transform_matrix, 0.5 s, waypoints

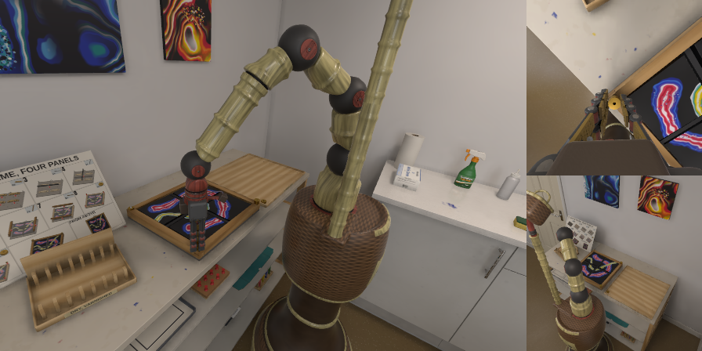R 353 419 934, 1 1 -100, 78 -62 0, 24. Base. Camera -106 883 1515, 41 -79 -45, -86 -51 10
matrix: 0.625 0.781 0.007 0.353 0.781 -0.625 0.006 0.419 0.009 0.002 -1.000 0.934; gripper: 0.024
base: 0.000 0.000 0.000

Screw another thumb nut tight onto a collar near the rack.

matrix: 0.952 -0.305 0.009 0.354 -0.305 -0.952 0.004 0.411 0.008 -0.006 -1.000 0.932; gripper: 0.015
